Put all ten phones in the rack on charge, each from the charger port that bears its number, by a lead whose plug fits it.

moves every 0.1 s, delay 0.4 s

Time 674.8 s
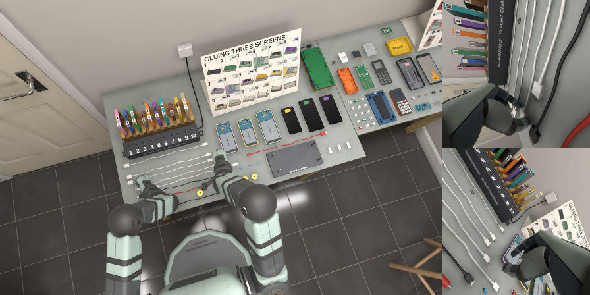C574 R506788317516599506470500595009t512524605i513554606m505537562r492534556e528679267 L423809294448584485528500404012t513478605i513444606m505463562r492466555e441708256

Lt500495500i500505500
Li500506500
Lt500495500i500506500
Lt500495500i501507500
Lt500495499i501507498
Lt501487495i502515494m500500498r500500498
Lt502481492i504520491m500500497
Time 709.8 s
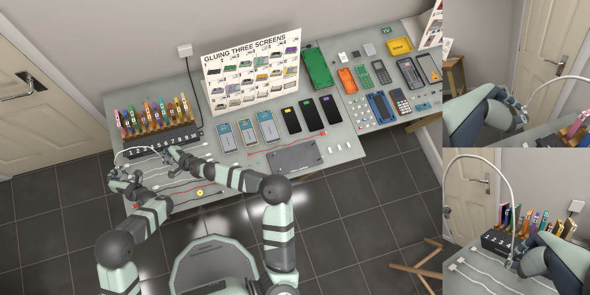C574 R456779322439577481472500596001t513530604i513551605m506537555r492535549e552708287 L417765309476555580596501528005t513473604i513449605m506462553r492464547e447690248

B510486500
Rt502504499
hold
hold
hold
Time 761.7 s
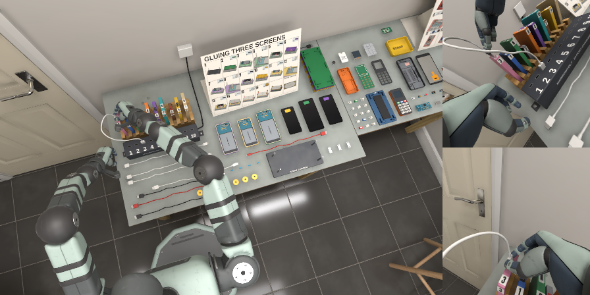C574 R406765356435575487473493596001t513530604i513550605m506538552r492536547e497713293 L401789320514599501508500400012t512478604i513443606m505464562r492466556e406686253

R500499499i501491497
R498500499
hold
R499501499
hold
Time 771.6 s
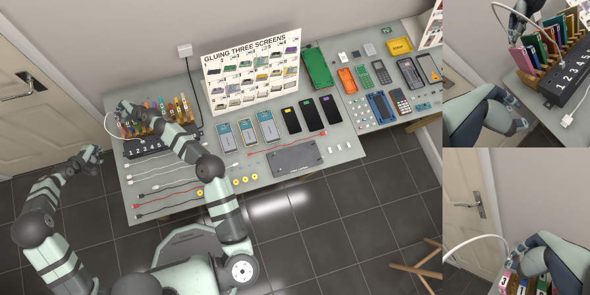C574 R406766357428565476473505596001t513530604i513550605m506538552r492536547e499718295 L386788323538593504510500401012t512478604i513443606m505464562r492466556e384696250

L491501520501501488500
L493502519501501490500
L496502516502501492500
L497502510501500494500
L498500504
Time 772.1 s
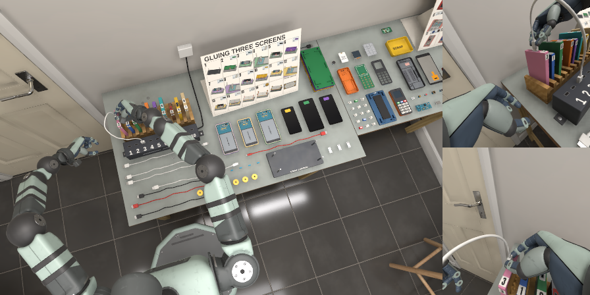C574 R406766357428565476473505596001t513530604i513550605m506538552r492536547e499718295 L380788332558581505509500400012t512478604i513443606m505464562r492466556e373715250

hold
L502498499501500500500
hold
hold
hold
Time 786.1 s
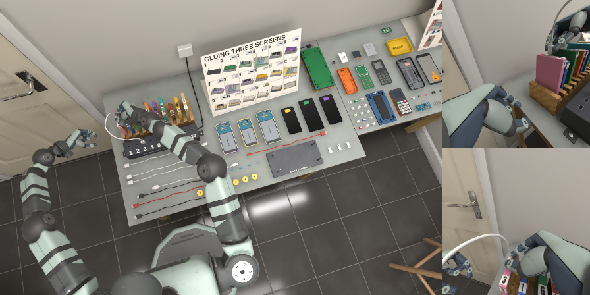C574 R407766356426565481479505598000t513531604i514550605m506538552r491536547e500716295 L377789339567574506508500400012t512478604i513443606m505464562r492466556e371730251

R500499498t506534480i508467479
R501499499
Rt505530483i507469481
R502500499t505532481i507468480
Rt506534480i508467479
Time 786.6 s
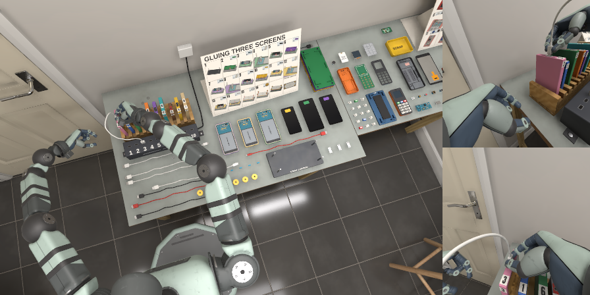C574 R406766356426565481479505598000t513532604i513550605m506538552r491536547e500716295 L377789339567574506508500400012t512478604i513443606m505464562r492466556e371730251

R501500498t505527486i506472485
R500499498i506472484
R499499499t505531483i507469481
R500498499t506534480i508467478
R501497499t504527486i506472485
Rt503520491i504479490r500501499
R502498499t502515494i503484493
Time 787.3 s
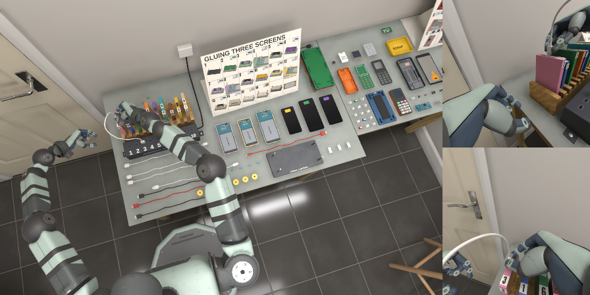C574 R406766356426565481479505598000t513532604i513550605m506538552r491536547e499716294 L377789339567574506508500400012t512478604i513443606m505464562r492466556e371730251

R502499499
R502500499
hold
R502501499
hold
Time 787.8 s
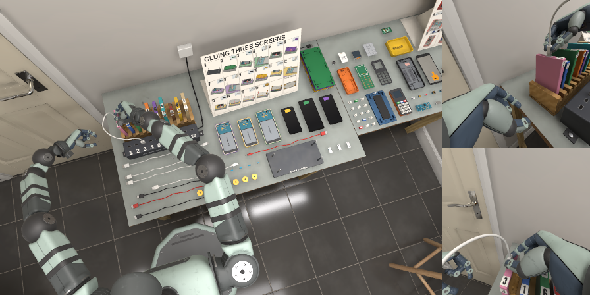C574 R406766356427565481479505598000t513531604i513550605m506538552r491537546e499716294 L377789339567574506508500400012t512478604i513443606m505464562r492466556e371730251

R502502499
Rt502519492i503482492r500499501
R502500499
R502499500t502522490i503479490
Rt503525488i503475487
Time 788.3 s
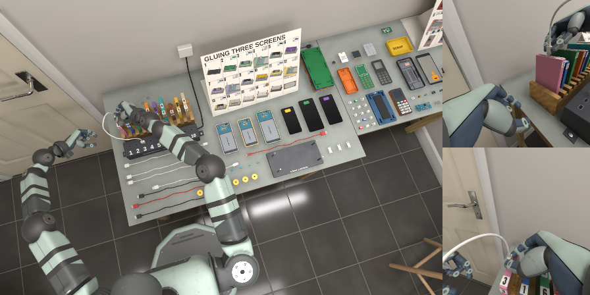C574 R406766356426565481479505598001t513531604i514549605m506538552r491537546e499717294 L377789339567574506508500400012t512478604i513443606m505464562r492466556e371730251

Rt503518493i501482492
R502500499t502516494i502484494
R502501499
hold
R502500499t502518493i504482492
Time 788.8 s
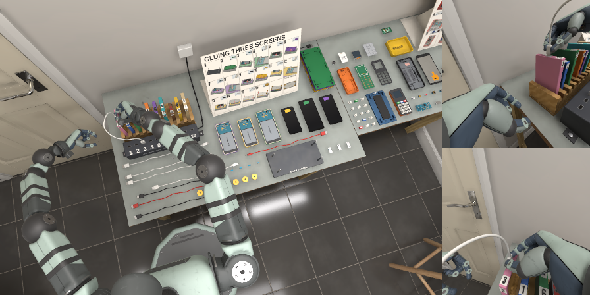C574 R406766357426565481479505598000t513531604i513549605m506538552r491536547e499717294 L377789339567574506508500400012t512478604i513443606m505464562r492466556e371730251

R502499499t502522491i505478490
R502499499t502525488i502474486
R502499499t502522490i498479489
Rt504519492i502483492
R502501499t504523490i503480490
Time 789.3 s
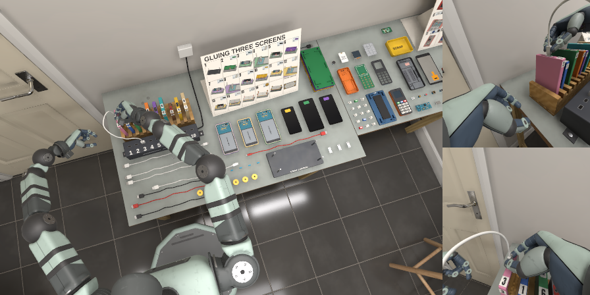C574 R406767357427565481479505598000t514531604i520549605m506538552r491536547e499717294 L377789339567574506508500400012t512478604i513443606m505464562r492466556e371730251

Rt504526488i504476488
R502499499t504529485i505473485
Rt504532482i505470482
Rt505535479i506468479
R502500498t504528486i505474486
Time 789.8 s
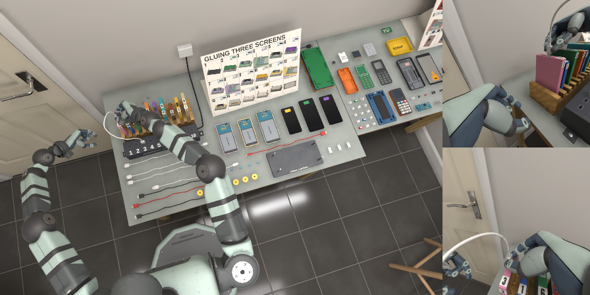C574 R406767357426565481479505598000t514531604i514549605m506538552r491536547e499717295 L377789339567574506508500400012t512478604i513443606m505464562r492466556e371730251

Rt503521491i504480491r500501499
R502501499t502516494i503484494
R502500498t503520491i504481491
R502499497t502524489i504477488
Rt503527487i504473486r500500501
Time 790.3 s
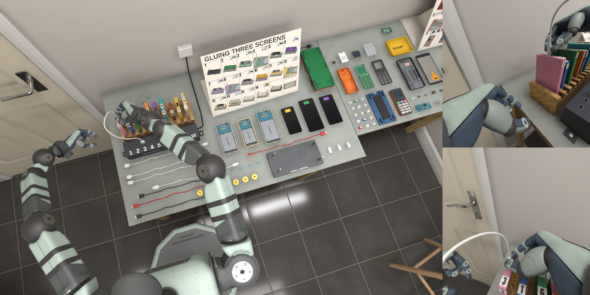C574 R407767357426565481479505598000t514531604i514549605m506538552r491536547e499717295 L377789339567574506508500400012t512478604i513443606m505464562r492466556e371730251

Rt503523490i505477489
R501500499t502516494i503484493
Rt502517493i504482492
R501501498t502516494i503483493
R503499498t501516494
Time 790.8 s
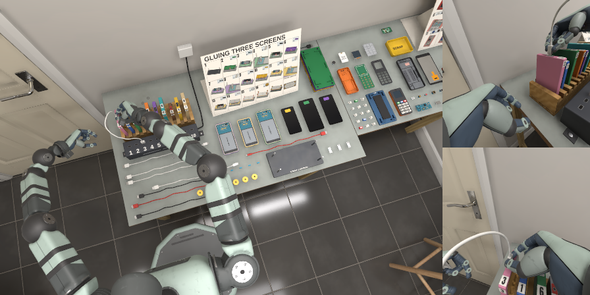C574 R407767356426565481479505598000t514531604i513550605m506538552r491537546e500716295 L377789339567574506508500400012t512478604i513443606m505464562r492466556e371730251

R502497498t502519493i497482492
R501499499t503519492i500482492
Rt504517493i502484493
R501501498i503484494
R502501498t504521491i504481491
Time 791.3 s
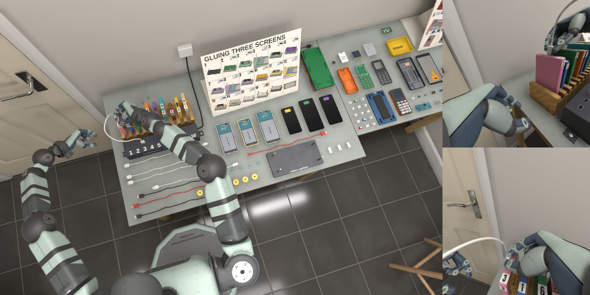C574 R407767356426565481479505598000t513530604i517549605m506538552r491537547e500717295 L377789339567574506508500400012t512478604i513443606m505464562r492466556e371730251

Rt504524489i505477489
R502500497t504527486i505474486
R502499497t504530484i506471484
Rt505533481i507468481
Rt505534480i507467479
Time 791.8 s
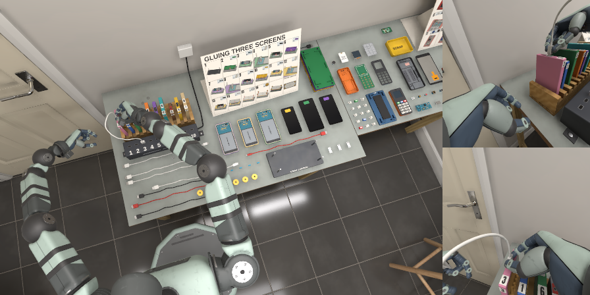C574 R407767356426565481479505598000t513531604i513549605m506538552r491537547e500716295 L377789339567574506508500400012t512478604i513443606m505464562r492466556e371730251

R501500499t506534480
hold
R502500498
R501499496
R501499497
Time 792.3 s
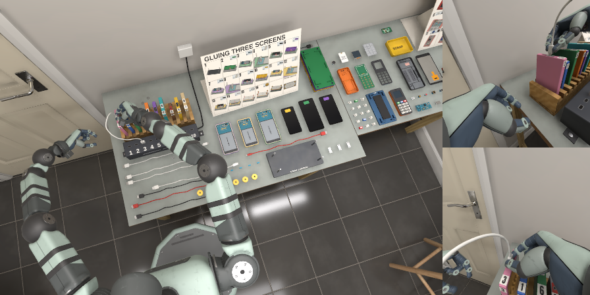C574 R407766356426565481479505598000t513532604i514549605m506538552r491537547e500716295 L377789339567574506508500400012t512478604i513443606m505464562r492466556e371730251

R501499499
hold
R502500499
Rt505527486i506473485
R502501499t504520492i504480491r500500499
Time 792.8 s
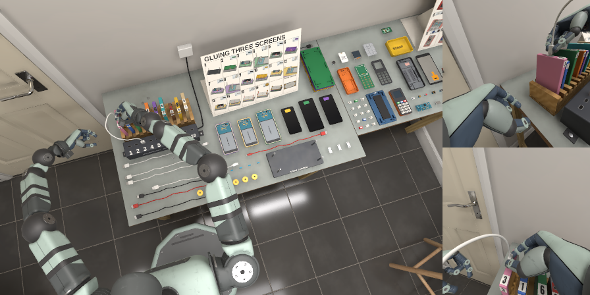C574 R407766356426565481479505598000t513532604i514549605m506538552r491537547e500716295 L377789339567574506508500400012t512478604i513443606m505464562r492466556e371730251

R501500497t504519492
R500499496t504523489i505477489
R501499498t504527486i506474486
Rt504530484i506471483
Rt504533481i507468480r500499501
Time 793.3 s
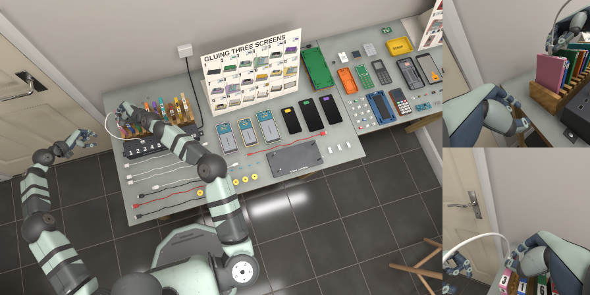C574 R407766356426565481479505598000t513531604i513550605m506538552r491537547e500716295 L377789339567574506508500400012t512478604i513443606m505464562r492466556e371730251

R501500499t505534480i508467479
Rt505531483i507470482
R501500498t505528486i506473485
R500499497t505529484i506471483
R499498496t505533481i507468480
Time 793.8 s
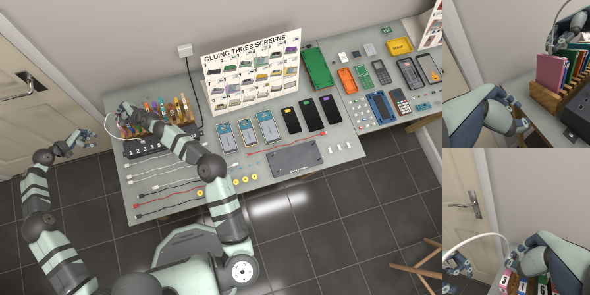C574 R407766356426565481479505598000t513531604i514549605m506538552r491536547e500716295 L377789339567574506508500400012t512478604i513443606m505464562r492466556e371730251

R499497497t506534480i508467479
R501497499t505531483i506470482
R502498500t504524489i504476488r500501499
Rt503516493i503484493
R502499499t503516494
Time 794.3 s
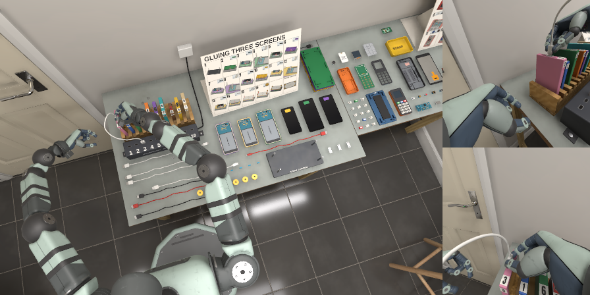C574 R406766355427565481479505598000t513532604i514549605m506538552r491536547e499716294 L377789339567574506508500400012t512478604i513443606m505464562r492466556e371730251

R502500499
R502501499
R502501499
R502501499
R501502498
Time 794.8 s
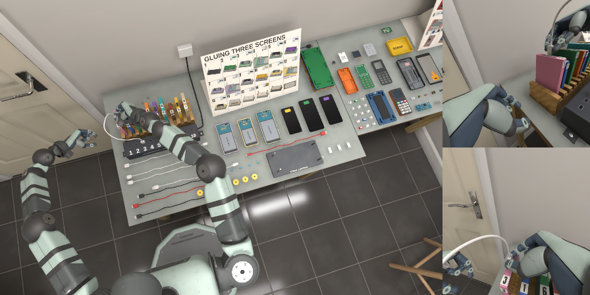C574 R406766356427565481479505598000t512531604i514550605m506538552r491537546e499716294 L377789339567574506508500400012t512478604i513443606m505464562r492466556e371730251

R500501497t504519492i503483493r500499501
R500499498t504523490i503479491
R501498499t504526487i502475487
Rt503518493i497483492
R502499500t504517493i500484493
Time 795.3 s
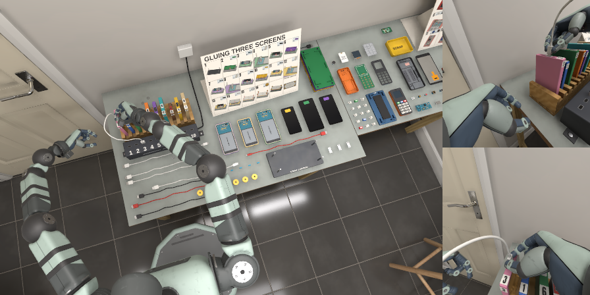C574 R406767356426565481479505598001t513530604i514549605m506538552r491537546e499716295 L377789339567574506508500400012t512478604i513443606m505464562r492466556e371730251

Rt505517494i502485494
hold
hold
Rt503517493
hold
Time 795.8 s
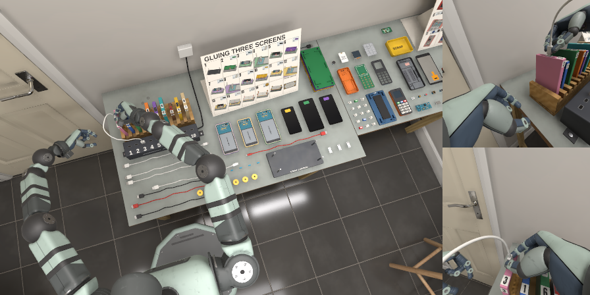C574 R406766356426565481479505598001t513530604i513549605m506538552r491536547e499716294 L377789339567574506508500400012t512478604i513443606m505464562r492466556e371730251

hold
R503500499
hold
R503500499t502518493i503482493
R503501499t502521491i504478490
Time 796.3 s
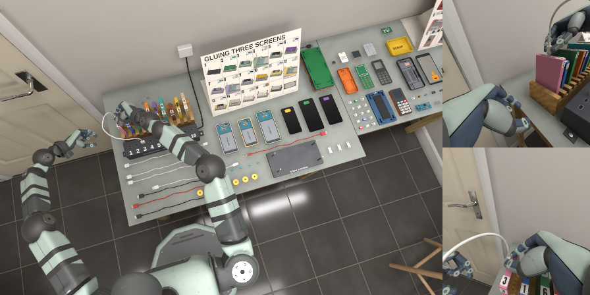C574 R406766356426565481479505598000t514531604i513550605m506538552r491536547e499717294 L377789339567574506508500400012t512478604i513443606m505464562r492466556e371730251

Rt502525488i505475487
Rt503528485i506472484
Rt504531482i507469481
Rt504534480i507467479
hold
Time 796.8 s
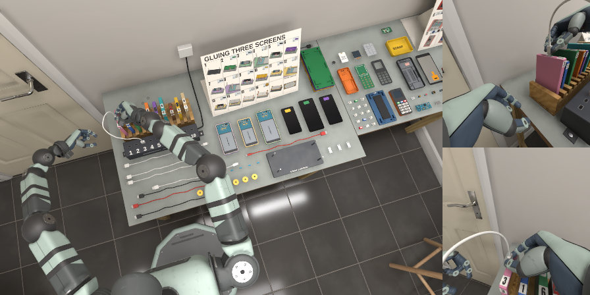C574 R406767356426565481479505598000t514531604i513550605m506538552r491536547e499717295 L377789339567574506508500400012t512478604i513443606m505464562r492466556e371730251

hold
hold
hold
hold
R501501498
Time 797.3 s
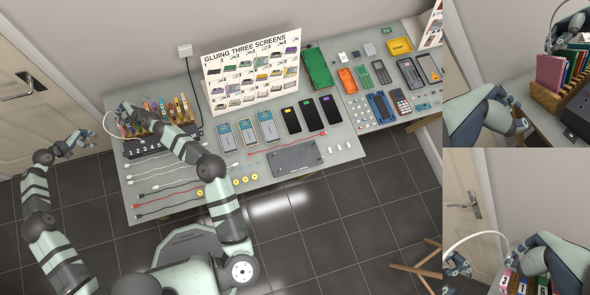C574 R406767356426565481479505598000t514532604i513549605m506538552r491536547e499717295 L377789339567574506508500400012t512478604i513443606m505464562r492466556e371730251

hold
R501502498
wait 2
R502502498
R502503498
R502504498
R502505497
R501505497
R501506498
hold
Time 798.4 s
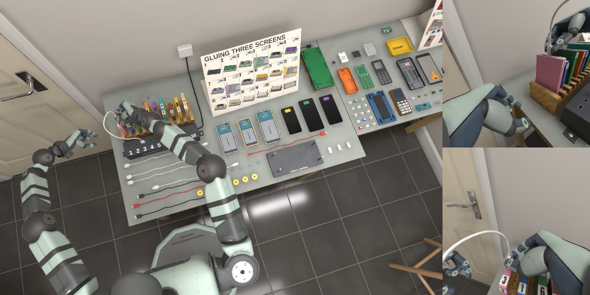C574 R407767356426565481479505598000t514532604i513549605m506538552r491536547e500717295 L377789339567574506508500400012t512478604i513443606m505464562r492466556e371730251

hold
R501506497t502533480i507466478
hold
R501507498
hold
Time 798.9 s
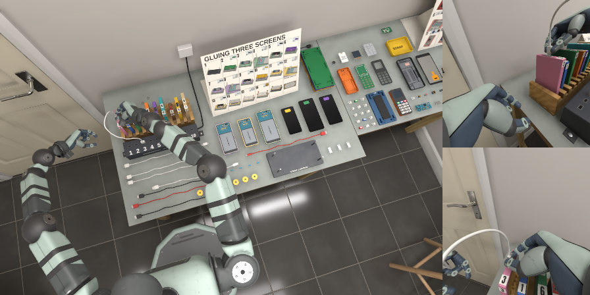C574 R407767356426565481479504598000t515532604i514550605m506538552r491536547e500717295 L377789339567574506508500400012t512478604i513443606m505464562r492466556e371730251

hold
hold
hold
hold
R501507497
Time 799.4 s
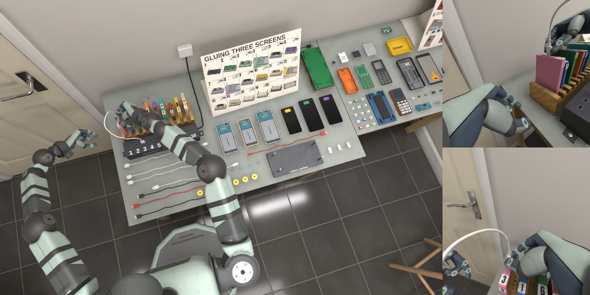C574 R407767356426564481479504598000t515532604i514550605m506538552r491536547e499718295 L378789339567574506508500400012t512478604i513443606m505464562r492466556e371730251

R502508497
R502508497
R502509497
hold
R501509497t501532481
R501508497
hold
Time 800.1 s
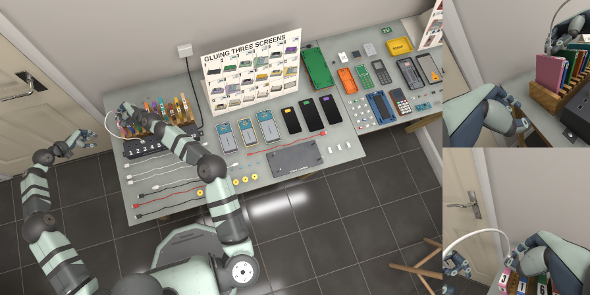C574 R407768356426564482479504598000t515532604i514550605m506538552r491536547e500718295 L378789339567574506508500400012t512478604i513443606m505464562r492466556e371730251

R502509497
hold
R501510498
hold
hold
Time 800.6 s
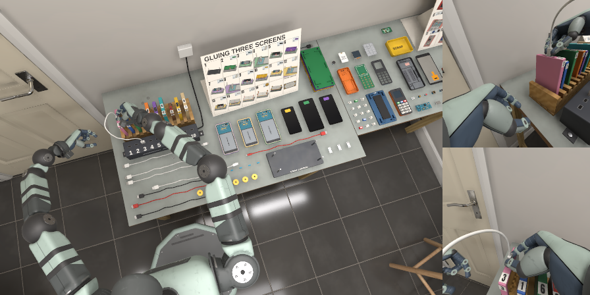C574 R407768356426564482479504598000t514532604i514550605m506538552r491536547e500718295 L378789339567574506508500400012t512478604i513443606m505464562r492466556e371730251

hold
R502509498t501529485i506469482
R502506498t500525488i505473485
R501505498t499521490i504476488
R501503497t499520491i504478489
Rt499518492i504480490
R502502498t499517493i503481491
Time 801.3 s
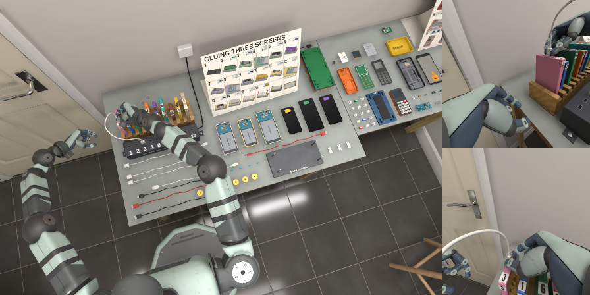C574 R407768356426564482479504598000t514532604i514549605m506538552r491536547e500718295 L378789339567574506508501400012t512478604i513443606m505464562r492466556e371730251

R502501498i503481492
Rt499516494i503482492
R501499498i499483493
Rt500516494i496485493
Rt501516494
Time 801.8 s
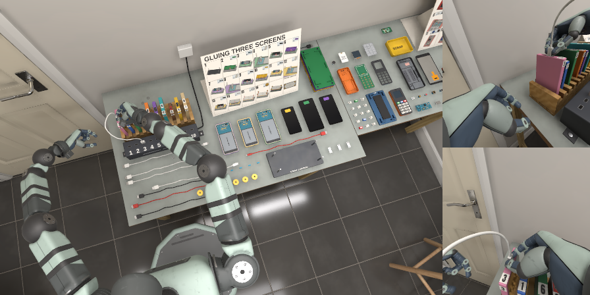C574 R407768356426565481479505598000t513531604i516549605m506538552r491536547e500717295 L377789339567574506508500400012t512478604i513443606m505464562r492466556e371730251

Rt502516494
hold
Rt504515495
R502499499
hold
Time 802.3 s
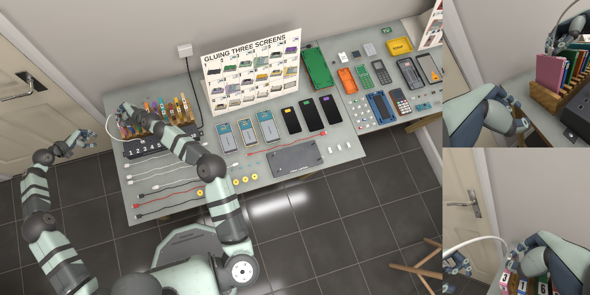C574 R407768356426565481479505598000t511531604i514549605m506538552r491536547e500717295 L377789339567574506508500400012t512478604i513443606m505464562r492466556e371730251

hold
hold
hold
Rt504516494i503485494
hold
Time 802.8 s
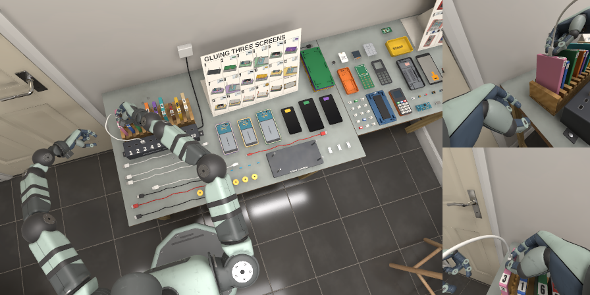C574 R407768356426565481479505598001t511530604i513549605m506538552r491536547e500717295 L377789339567574506508500400012t512478604i513443606m505464562r492466556e371730251

hold
Rt503513495i501487495
Rt501505499i500495499
Rt500499500i499500500
Ri501500500
Rt500499500i500500499
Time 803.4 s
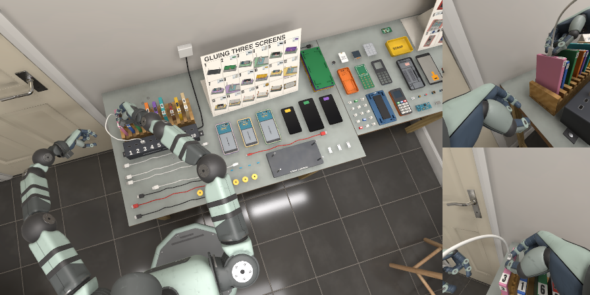C574 R407768356427565481479505598001t512530604i515549605m506538552r491536547e500717295 L377789339567574506508500400012t512478604i513443606m505464562r492466556e371730251

Rt500499500i500501500
Rt500497500i500502500
Rt501493500i500506500m500499502r500499502
Rt501494500i499506500m500498506r500499504
Ri499503500m499499507r500499504
Rm499499506r500499505
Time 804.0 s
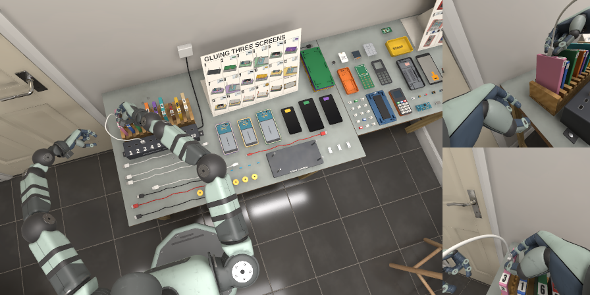C574 R407768356426565481479505598005t511528604i514552605m506538552r491536547e500717295 L377789339567574506508500400012t512478604i513443606m505464562r492466556e371730251

Rm500500504r500499504
Rm500500502r500499503
Rm500500502r500500502
Rm500501502
hold
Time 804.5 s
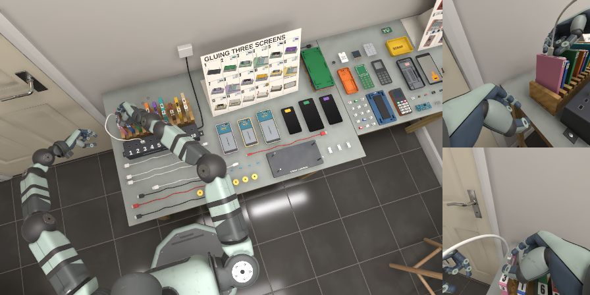C574 R407768356426565481479505598012t512522604i513557605m505536560r492534554e500717295 L377789339567574506508500400012t512478604i513443606m505464562r492466556e371730251

hold
R502499499
hold
R503499499
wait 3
R504497500 L503498494500499502500
R507495500 L503498489499497503500
R512491501 L505497484499495506500
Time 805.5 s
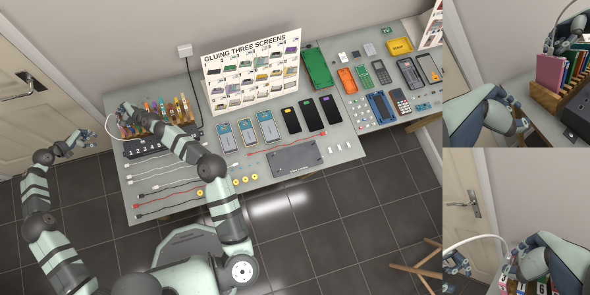C574 R407768356426565481479505598013t512522604i513557605m505537563r492534555e500717295 L377789339567574506508500400012t512478604i513443606m505464562r492466556e371730251

R516487502 L507497479499494508500
R520481503 L510495476499494510500
R523478503 L513495475498495512500
R524480502501500498500 L514494476497495512500
R524485501501499496500 L513494477497496511500
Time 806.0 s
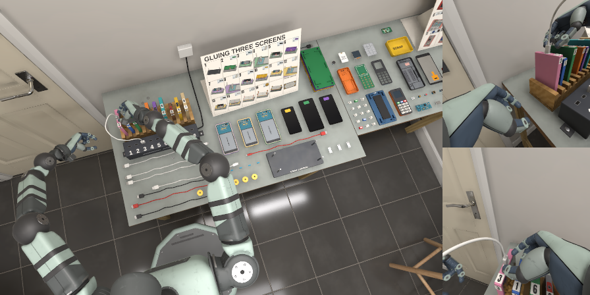C574 R411765357426565481479505598013t512522604i513557605m505537563r492534555e503714295 L379789333561579509514500401012t512478604i513443606m505464562r492466556e372714250

R525489500502498492500 L512496479498497510500
R525491498504497489500 L511497481498498508500
R526492495505497488500 L511497483498498507500
R527493492504497488500 L511496484498498507500
R528494490504497487500 L512496485498498507500
